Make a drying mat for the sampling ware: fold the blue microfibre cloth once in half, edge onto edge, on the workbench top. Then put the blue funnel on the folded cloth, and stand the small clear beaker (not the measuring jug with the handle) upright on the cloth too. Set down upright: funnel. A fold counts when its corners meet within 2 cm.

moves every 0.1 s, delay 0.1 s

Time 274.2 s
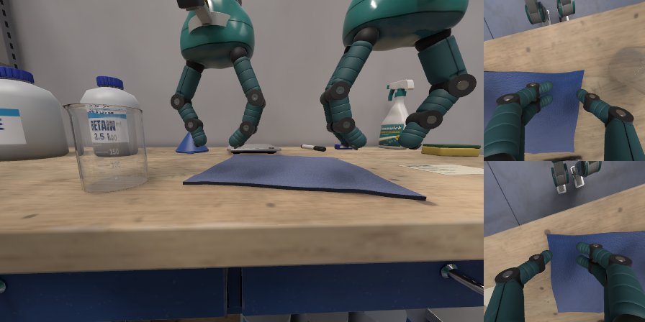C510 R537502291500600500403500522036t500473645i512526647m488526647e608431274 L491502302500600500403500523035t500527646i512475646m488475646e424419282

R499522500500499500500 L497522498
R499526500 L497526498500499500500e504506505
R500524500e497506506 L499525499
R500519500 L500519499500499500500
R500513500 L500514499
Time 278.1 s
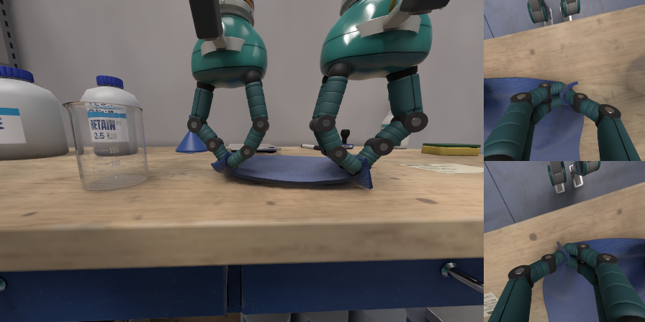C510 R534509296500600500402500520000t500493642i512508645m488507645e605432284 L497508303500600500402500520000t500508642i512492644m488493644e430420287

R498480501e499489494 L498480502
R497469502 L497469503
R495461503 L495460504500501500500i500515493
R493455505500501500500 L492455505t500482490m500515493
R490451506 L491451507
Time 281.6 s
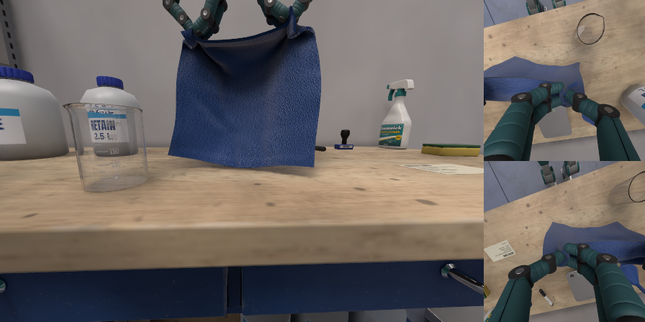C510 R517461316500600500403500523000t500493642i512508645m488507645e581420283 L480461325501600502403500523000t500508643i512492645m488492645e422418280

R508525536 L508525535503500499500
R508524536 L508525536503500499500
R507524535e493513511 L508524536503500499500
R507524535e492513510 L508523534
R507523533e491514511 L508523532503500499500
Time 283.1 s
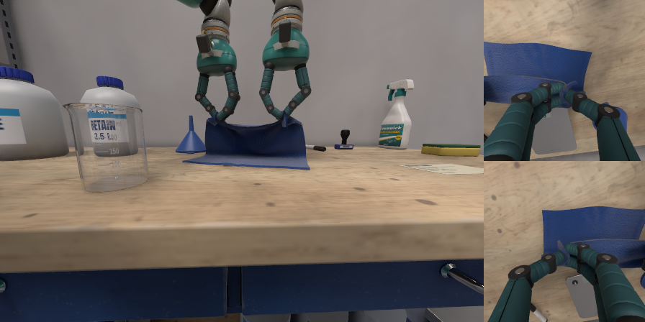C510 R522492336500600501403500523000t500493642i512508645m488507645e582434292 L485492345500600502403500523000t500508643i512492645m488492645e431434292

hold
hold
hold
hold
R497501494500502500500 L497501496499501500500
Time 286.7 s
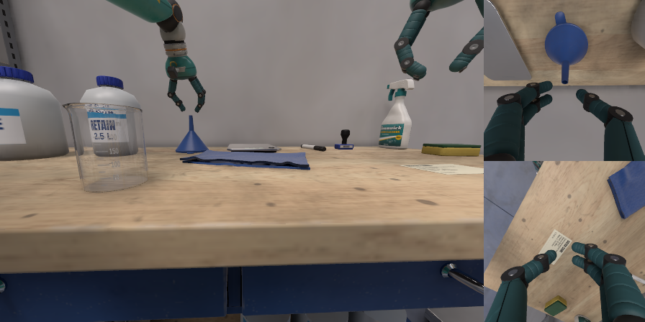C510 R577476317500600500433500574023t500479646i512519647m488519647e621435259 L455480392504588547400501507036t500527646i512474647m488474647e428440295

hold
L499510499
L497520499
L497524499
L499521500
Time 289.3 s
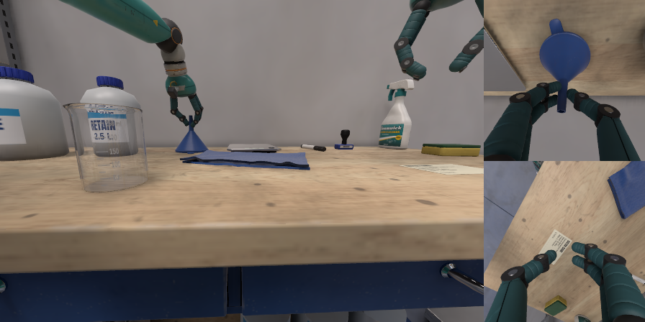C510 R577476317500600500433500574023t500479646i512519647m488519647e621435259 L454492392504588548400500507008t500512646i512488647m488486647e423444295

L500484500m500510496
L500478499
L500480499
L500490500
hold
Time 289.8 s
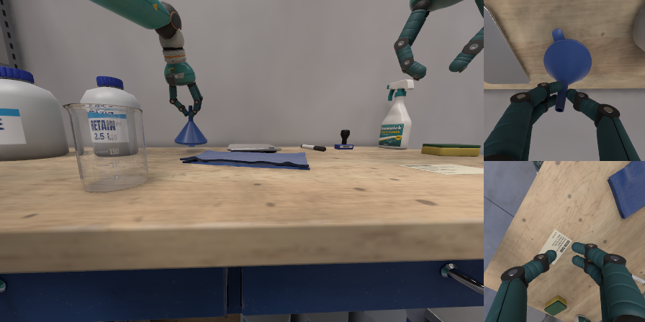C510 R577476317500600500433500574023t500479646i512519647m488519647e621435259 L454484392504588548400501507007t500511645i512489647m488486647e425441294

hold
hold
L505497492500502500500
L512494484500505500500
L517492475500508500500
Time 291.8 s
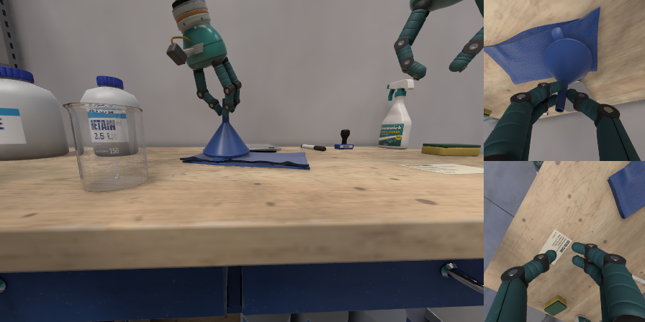C510 R577476317500600500433500574023t500479646i512519647m488519647e621435259 L488488344526588540416500554007t500511645i512489647m488486647e409429283

Lt500493497i500506498m500508497
Lt500491496i500507497m500509496
Lt500489496i500508497
Lt500488495i500509497m500510496
hold
Lt500491496i500507497m500508497
Lt500497499i500502499m500503499
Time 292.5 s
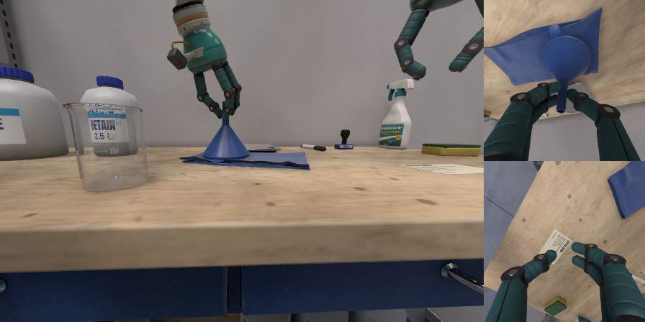C510 R577476317500600500433500574023t500479646i512519647m488519647e621435259 L488489344526588540416501554007t500512646i512489647m488487646e409430283

Lt500501500i500499500m500499500
Lt500502500i500498500m500498500
Lt500503500i500496500m500497500
Lt500504500i500495500m500496500
Lt500508500i500492500m500493500
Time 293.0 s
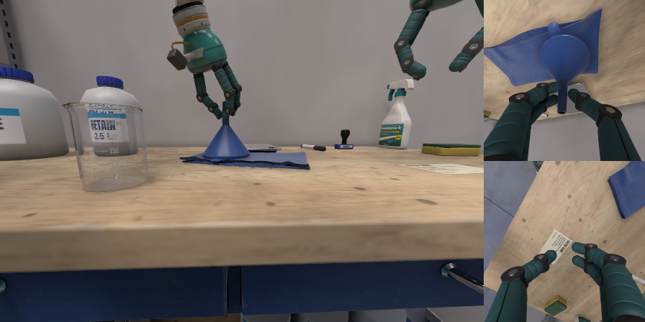C510 R577476317500600500433500574023t500479646i512519647m488519647e621435259 L488490344526588540416500554012t500514646i512487647m488484647e409430283

Lt500506500i500494500m500495500
Lm500499500
Li500499500
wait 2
L500499500t500508500i500492500m500492500
L500496500
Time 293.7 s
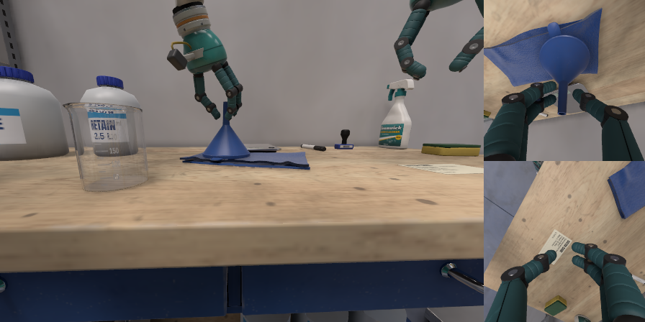C510 R577476317500600500433500574023t500479646i512519647m488519647e621435259 L488490344526588540416500554024t500521646i512480647m488480647e409430283

L500488500
L500480500
L500471500
L499465499t500503500i500497500m500497500
L497474495499500501500t500511500i500488500m500488500
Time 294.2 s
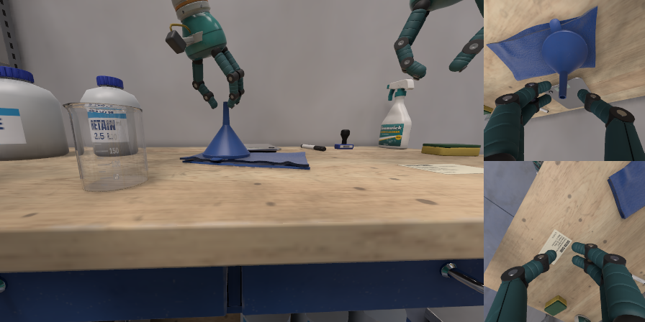C510 R577476317500600500433500574023t500479646i512519647m488519647e621435259 L488481344526588540416500554040t500529646i512472647m488472647e409428282

L493488489497500502500t500519500i500480500m500481500
L489496483495500503500t500525500i500475500m500475500
L486499478493500504500t500520499i500480499m500480499
L484501474492500505500m500488499e492493490
L482502472492500506500
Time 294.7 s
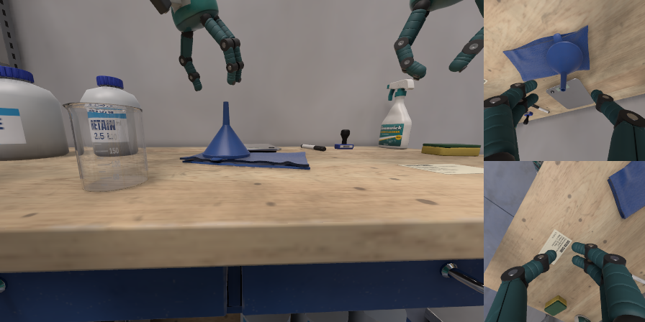C510 R577476317500600500433500574023t500479646i512519647m488519647e621435259 L483474337522591534416501554089t500554646i512448647m488448647e407425278

L482504471492500506500i500498500m500498500
L482506472491500505500
L482507472491500505500
L483507472492500505500
L483508472492500506500
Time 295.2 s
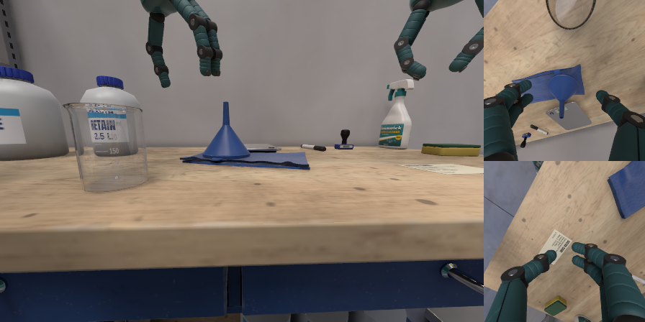C510 R577476317500600500433500574023t500479646i512519647m488519647e621435259 L473477321513597520416500554098t500558645i512443646m488443646e401423273

L483509473491500506500
L483510473491500505500
L483511474492500505500
L484512475493500505500e491500492
L486513478494500504500
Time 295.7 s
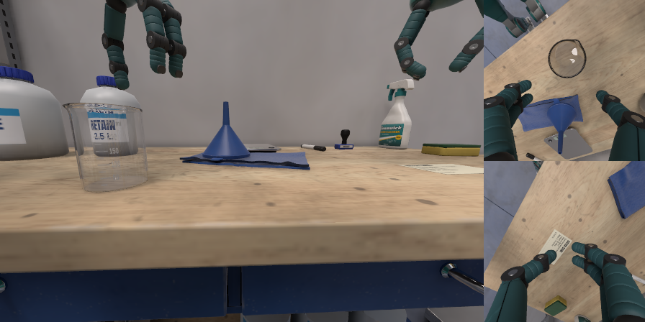C510 R577476317500600500433500574023t500479646i512519647m488519647e621435259 L464482306504600505416500554099t500558645i512443647m488443646e395424269

L490512483
L493511488
L496506494
hold
hold
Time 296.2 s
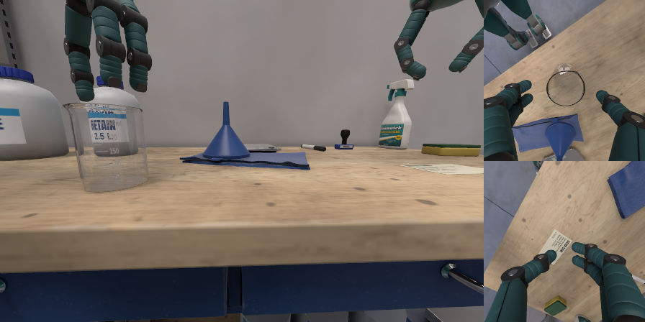C510 R577476317500600500433500574023t500479646i512519647m488519647e621435259 L459487297500600500416500554099t500558645i512443647m488443646e391425266

L498510498
L495521496
L496525497
L498524499
L500520499
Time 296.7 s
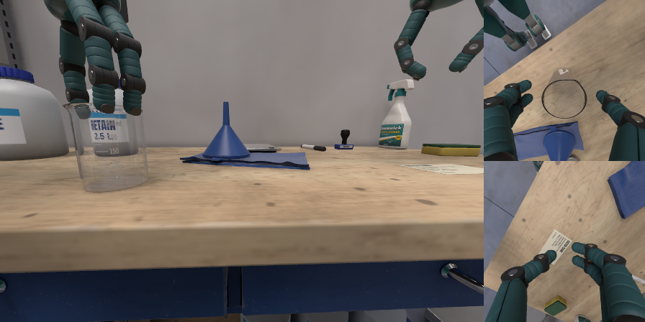C510 R577476317500600500433500574023t500479646i512519647m488519647e621435259 L457495296500600500416500554099t500558645i512443647m488443646e389428267

L500514500
L500508500
hold
hold
Lt500494500i500504500m500505500
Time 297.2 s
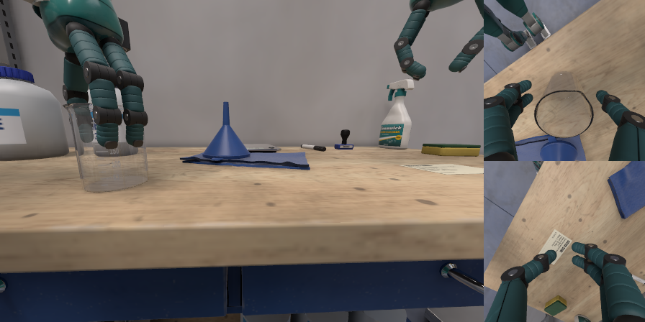C510 R577476317500600500433500574023t500479646i512519647m488519647e621435259 L457501296500600500416500554099t500558645i512443647m488443646e389430269

Lt500493500i500505500
Li500505500m500505500
Lt500498500i500505500m500505500
Li500505500m500505500
Lt500499500i500505500m500505500
Lt500498500i500505500m500505500
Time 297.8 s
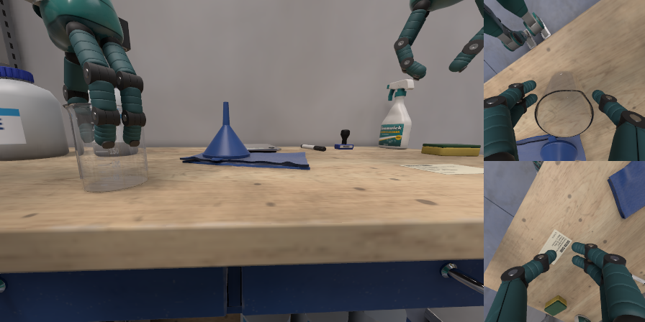C510 R577476317500600500433500574023t500479646i512519647m488519647e621435259 L457501296500600500416500554084t500552645i512451646m488451646e389430269

Lt500497500i500505500m500505500
Lt500496500i500505500m500505500
Lt500496500i500505500m500505500
Lt500496500i500505500m500505500
Lt500497500i500505500m500505500
Lt500496500i500505500m500505500
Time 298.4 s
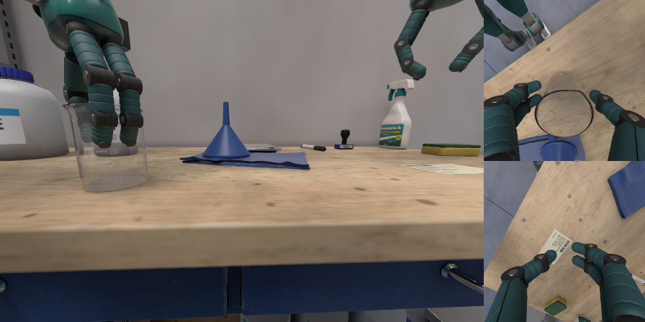C510 R577476317500600500433500574023t500479646i512519647m488519647e621435259 L457501296500600500416500554072t500547645i512458646m488458646e389430269

Lt500495500i500505500m500500501
Lt500495500i500505500m500499500
Lt500495500i500505500
Lt500501500i500505500
Li500505500
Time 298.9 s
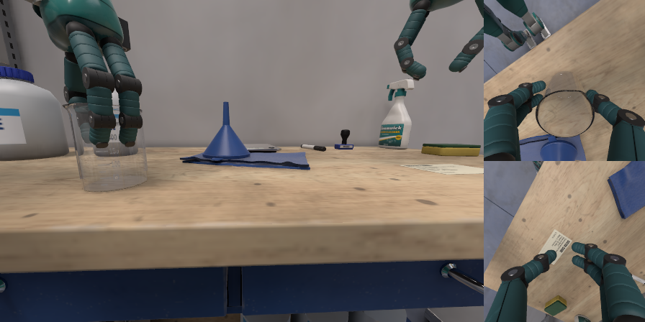C510 R577476317500600500433500574023t500479646i512519647m488519647e621435259 L457501296500600500416500554063t500542645i512465646m488459647e389430269

Lt500502500i500505500
Li500505500
Lt500499500i500501500
Lt500494500i500503500m500504500
Lt500489499i500506498m500508499
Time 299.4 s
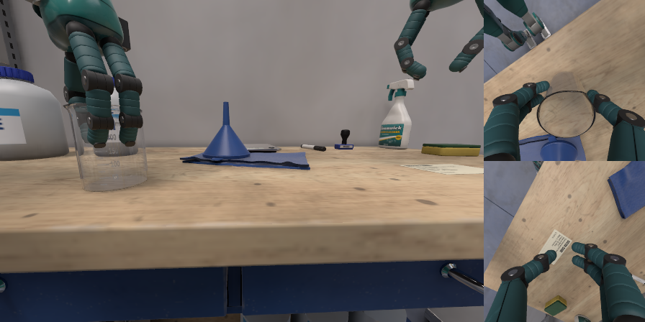C510 R577476317500600500433500574023t500479646i512519647m488519647e621435259 L457501296500600500416500554062t500543645i512470647m488459646e389430269

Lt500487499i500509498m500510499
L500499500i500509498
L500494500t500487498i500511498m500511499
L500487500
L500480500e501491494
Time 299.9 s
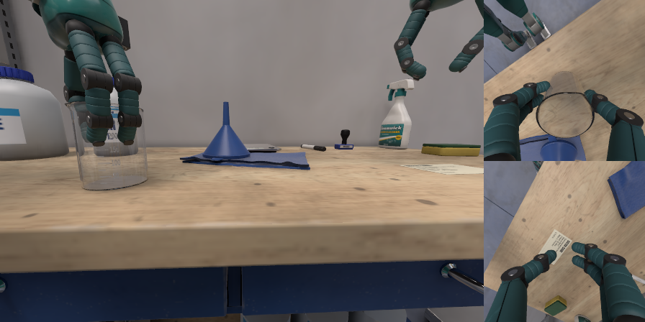C510 R577476317500600500433500574023t500479646i512519647m488519647e621435259 L457500296500600500416500554057t500540645i512471646m488462646e389430268

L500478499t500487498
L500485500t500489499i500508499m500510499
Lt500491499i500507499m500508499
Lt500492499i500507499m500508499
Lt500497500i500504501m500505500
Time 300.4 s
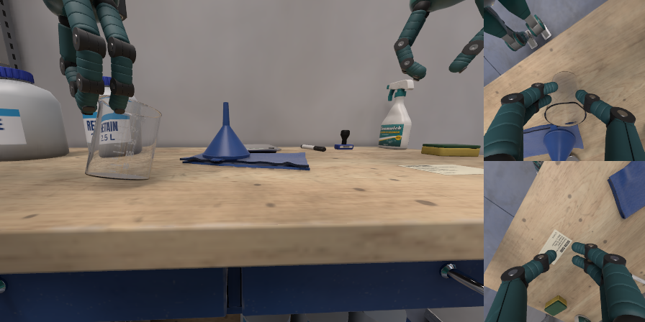C510 R577476317500600500433500574023t500479646i512519647m488519647e621435259 L457492296500600500416500554028t500524643i512484644m488474645e389427266

Lt500501501i500501502m500502501
Lt500510503i500489504m500492503
Lt500525503i500471503m500476502
Lt500531501i500461501m500467500
Lt500528500i500466499m500473499
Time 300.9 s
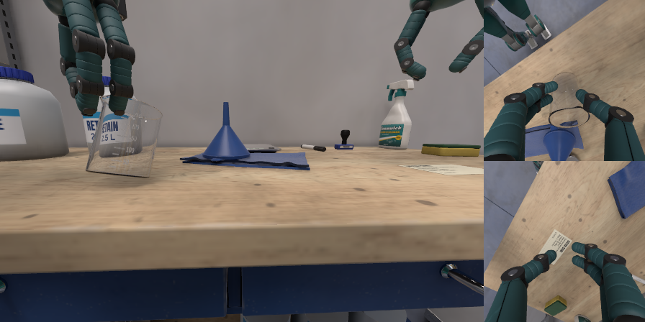C510 R577476317500600500433500574023t500479646i512519647m488519647e621435259 L457492296500600500416500554040t500530646i512477648m488470647e389427266

Lm500484499
hold
hold
hold
hold
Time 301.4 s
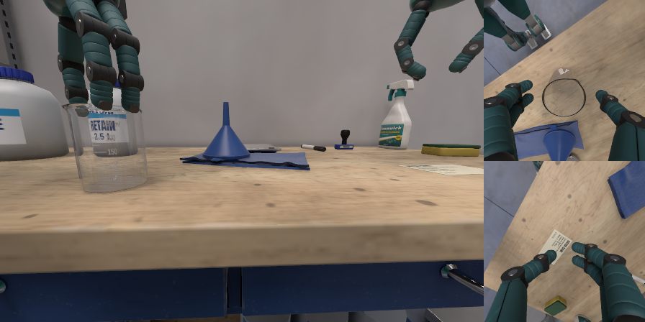C510 R577476317500600500433500574023t500479646i512519647m488519647e621435259 L457492296500600500416500554097t500558646i512444647m488444647e389427266

hold
L500501500
hold
L500502500
L500503500
L500504500
L500504500
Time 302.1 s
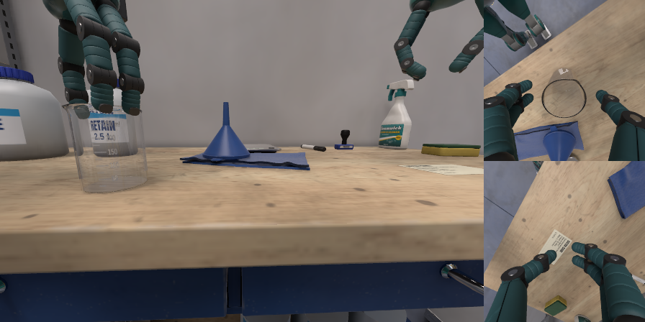C510 R577476317500600500433500574023t500479646i512519647m488519647e621435259 L457493296500600500416500554098t500558646i512444647m488444647e389428266

L500504500
L500505500
L500505501
L501505501
L501504502
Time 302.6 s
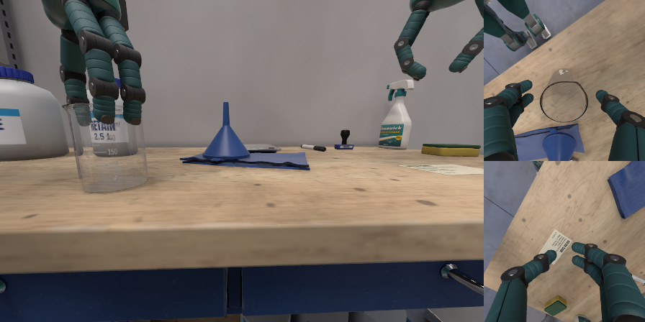C510 R577476317500600500433500574023t500479646i512519647m488519647e621435259 L457496296500600500416500554098t500558646i512444647m488444647e389428267

L501504502
L502503502
L502503502
L501502502
L501502502
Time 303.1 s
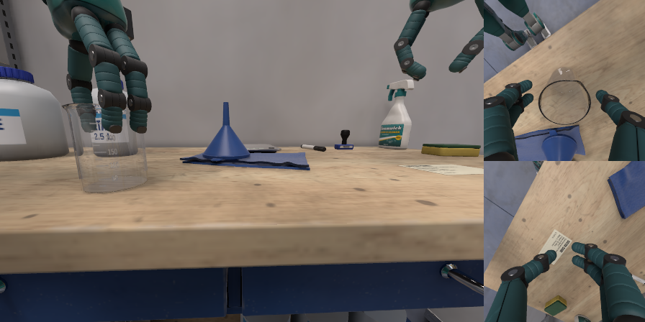C510 R577476317500600500433500574023t500479646i512519647m488519647e621435259 L458498297500600500416500554098t500558646i512444647m488444647e390429269

L501501502
L501500502
hold
hold
hold
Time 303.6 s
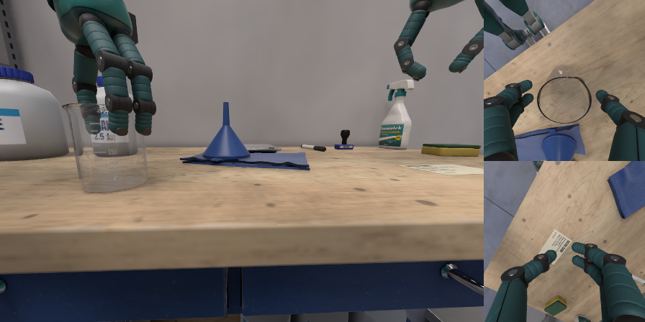C510 R577476317500600500433500574023t500479646i512519647m488519647e621435259 L459498298500600500416500554098t500558646i512444647m488444647e390429269

L500505501t500496500i500501500
L500509502t500492500i500504500m500504500
L500509502t500497500i500501500m500501500
L500506502t500495500i500504500m500504500
Lt500501500i500501500m500502500
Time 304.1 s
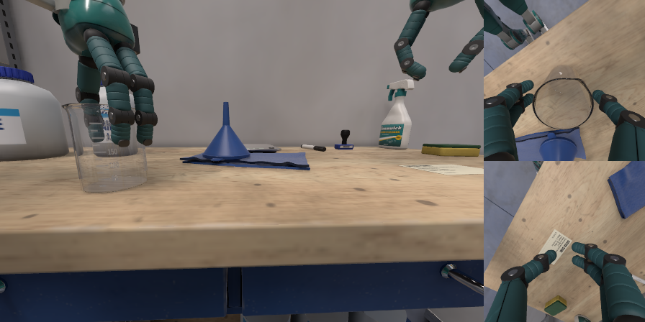C510 R577476317500600500433500574023t500479646i512519647m488519647e621435259 L458501299500600500416500554090t500553646i512446647m488445647e391430270

Lt500499500i500504500m500503500
Lt500501500m500502500
Lt500497500i500505500m500504500
Li500505500m500504500
Lt500497500i500505500m500505500
Lt500497500i500505500m500505500
Li500505500m500505500
Lt500497500i500505500m500505500
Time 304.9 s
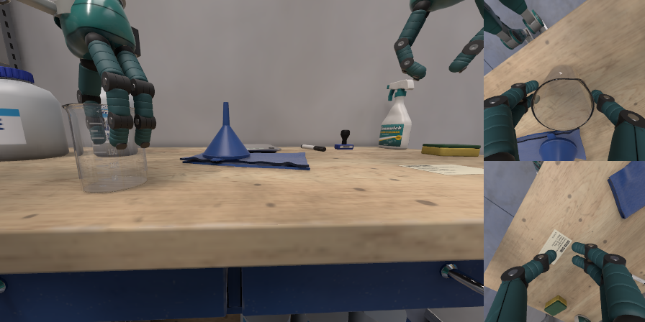C510 R577476317500600500433500574023t500479646i512519647m488519647e621435259 L458502299500600500416500554079t500549646i512454647m488453647e391430270

Lt500497500i500505500m500505500
Lt500497500i500505500m500505500
Lt500497500i500505500m500505500
Lt500497500i500499500m500505500
Lt500496500i500498500m500505500
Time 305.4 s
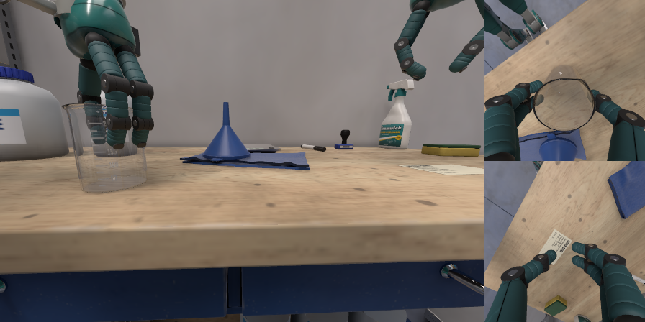C510 R577476317500600500433500574023t500479646i512519647m488519647e621435259 L458502299500600500416500554068t500545646i512460647m488460647e391430270

Lt500496500m500505500
Lt500500499i500501500m500501500
Lt500496500i500505500m500504500
Lt500491499i500508499m500507499
Lt500487499i500510499m500510499
L500494500m500510498
L500488500t500486498i500510499m500512498
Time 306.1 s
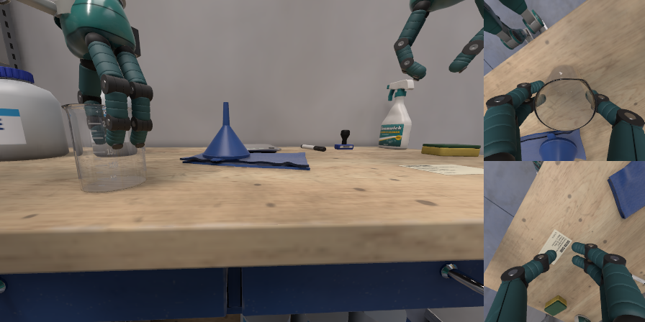C510 R577476317500600500433500574023t500479646i512519647m488519647e621435259 L458502299500600500416500554062t500542646i512462646m488463647e391430270

L500480500
L500477500
L500484500
Le501496497
hold
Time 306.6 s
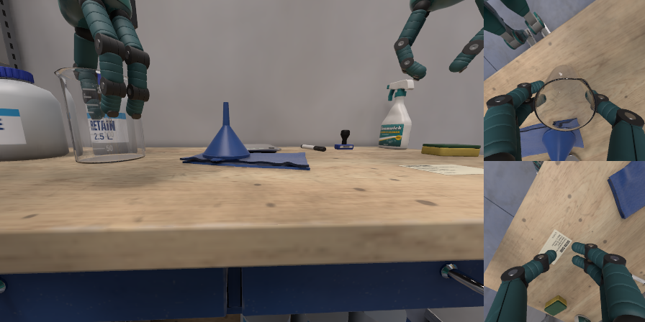C510 R577476317500600500433500574023t500479646i512519647m488519647e621435259 L458493299500600500416500554062t500541645i512462646m488464647e391428269

hold
L507493504
L515486509
L524482515
L532481520
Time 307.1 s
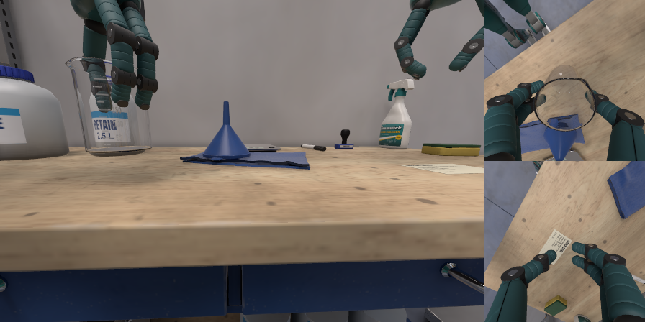C510 R577475317500600500433500574023t500479646i512519647m488519647e621435259 L461490301500600500416500554062t500541645i512462646m488464647e394426270

L540483524
L544486526e545491521
L545490528e548494520
L546493528
L546498528
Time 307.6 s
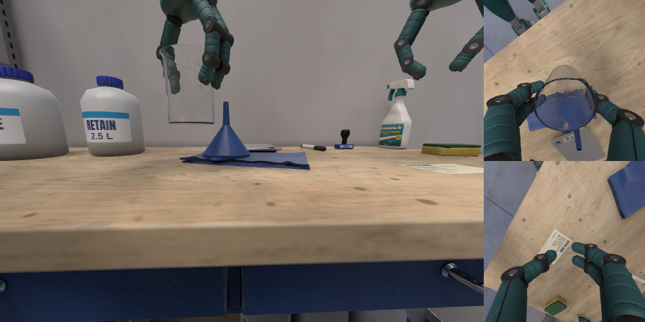C510 R577475317500600500433500574023t500479646i512519647m488519647e621435259 L483481314500600500416500554062t500541645i512462646m488464647e416421281

L546503529
L545508529
L543513527
L539519524
L532524521
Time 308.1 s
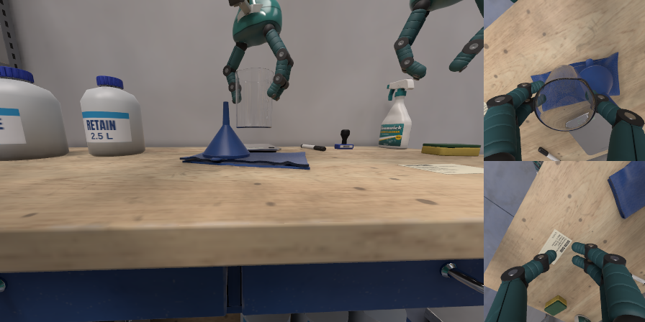C510 R577476317500600500433500574023t500479646i512519647m488519647e621435259 L507484329500600499416500554062t500541645i512462646m488464647e445428290

L522525515
L512523509
L505517504
L501513501
L500510500
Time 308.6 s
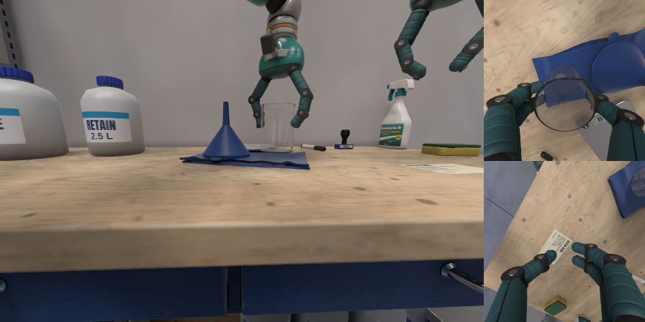C510 R577476317500600500433500574023t500479646i512519647m488519647e621435259 L518496336500600500416500554062t500541645i512462646m488464647e458437292

L500507500
hold
L500501500
hold
hold
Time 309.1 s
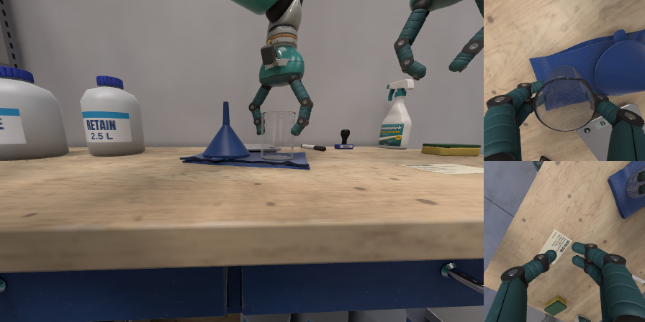C510 R577476317500600500433500574023t500479646i512519647m488519647e621435259 L518499336500600500416500554062t500541645i512462646m488464647e457438293

Lt500490499i500507499m500508499
Lt500497500i500502500m500503500
Lt500501500i500499500m500499500
Lt500502500i500498500m500498500
Lt500503500i500497500m500497500
Lt500504500i500496500m500496500
Lt500511500i500488500m500486500
Lt500508500m500488500
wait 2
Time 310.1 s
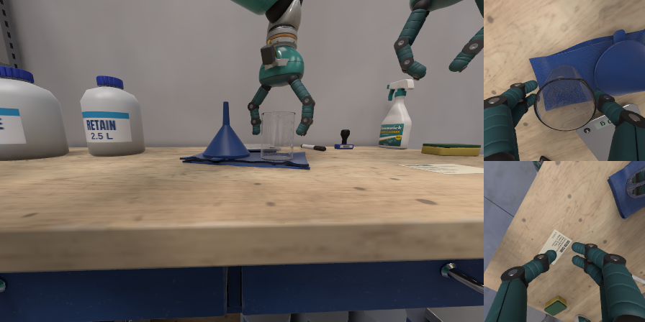C510 R577476317500600500433500574023t500479646i512519647m488519647e621435259 L518499336500600500416500554085t500553646i512450647m488450647e457438293

hold
hold
hold
L500499500
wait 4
L500498500
L500490500
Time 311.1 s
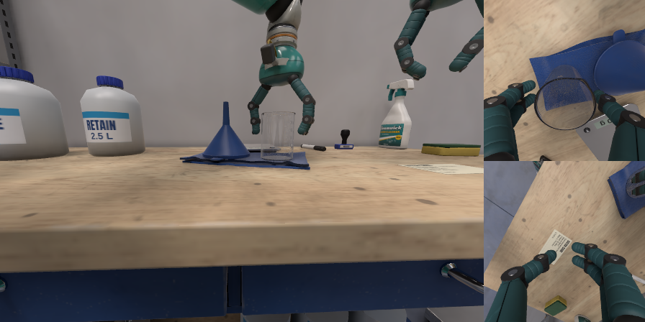C510 R577476317500600500433500574023t500479646i512519647m488519647e621435259 L518499336500600500416500554087t500553646i512449646m488449647e457438293

L500480500
L500470500
L499463499
L493459497
L486459494
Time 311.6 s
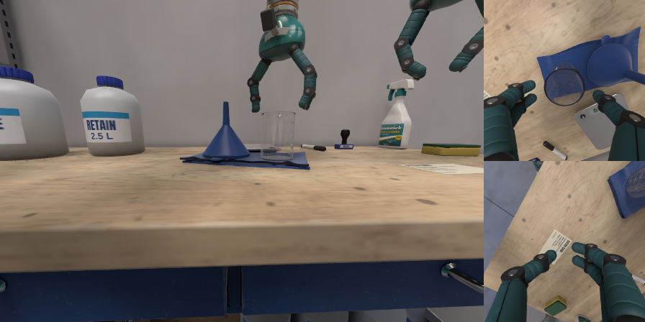C510 R577476317500600500433500574023t500479646i512519647m488519647e621435259 L518484336500600500416500554087t500553646i512449646m488449647e459434291

L478463491
L471468488
L468473488
L470478488e469482490
L475484490
